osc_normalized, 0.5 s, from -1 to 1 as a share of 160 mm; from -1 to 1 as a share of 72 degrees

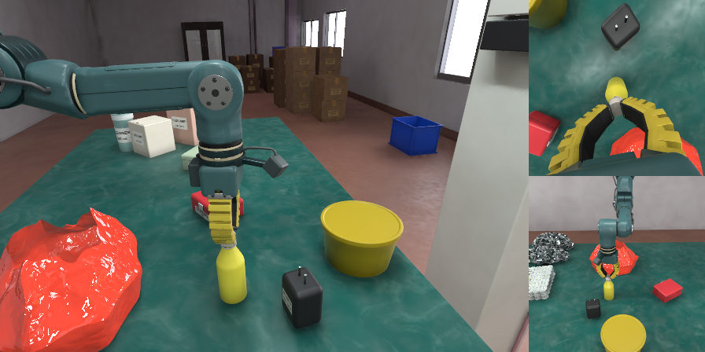R 299 -88 129, -1 -1 -100, -23 -97 1, 18. Camera 290 -516 426, 15 90 -42, 98 -18 -3

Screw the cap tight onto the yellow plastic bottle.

[-0.002, 0.002, -0.008, 0.002, -0.001, -0.053, 0.96]
